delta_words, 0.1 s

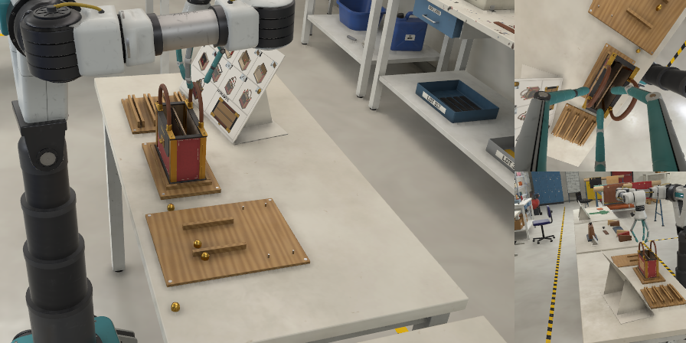R -112 653 1479, -3 100 0, -95 -3 -31, 50, tips 0 -32 199, 27 15 200, -27 15 200. Base. Camera 909, 4 53 85, 100 -8 0

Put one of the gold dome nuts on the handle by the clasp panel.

R up 11 near 6 tipaway 0 open 1t500500500i500500500m500500500 B500500500
